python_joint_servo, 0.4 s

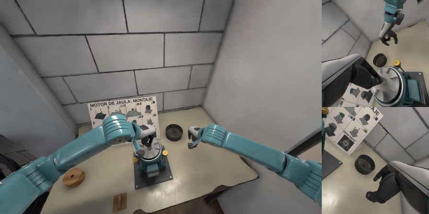R joints 45 46 -61 116 25 -74 59, 469 -186 904, 0 0 -100, 100 8 0, 23, tips 15 20 124, 15 73 125, 6 43 74. L joints 49 28 -57 124 36 -86 35, 412 40 989, 0 0 -100, -80 60 0, 0, tips 10 -41 123, 18 -48 125, 7 -43 71. Torso joints 362. Base. Camera 135 -3 1429, 77 -3 -63, -4 -100 0
right.servo_j([0.777, 0.801, -1.071, 2.025, 0.431, -1.285, 1.022])
right.gripper.move(0.023)
right.move_thumb(0.015, 0.020, 0.124)
right.move_index(0.015, 0.073, 0.125)
right.move_middle(0.006, 0.043, 0.074)
left.servo_j([0.863, 0.484, -0.991, 2.165, 0.636, -1.508, 0.617])
left.gripper.move(0.000)
left.move_thumb(0.010, -0.041, 0.123)
left.move_index(0.018, -0.048, 0.125)
left.move_middle(0.007, -0.043, 0.071)
torso.move(0.362)
base.move(0.000, 0.000, 0.000)

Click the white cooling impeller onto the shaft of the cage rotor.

right.move_middle(0.006, 0.044, 0.074)
left.servo_j([0.870, 0.476, -0.993, 2.168, 0.631, -1.528, 0.627])
left.move_thumb(0.015, -0.033, 0.124)
left.move_index(0.016, -0.060, 0.126)
left.move_middle(0.007, -0.043, 0.072)
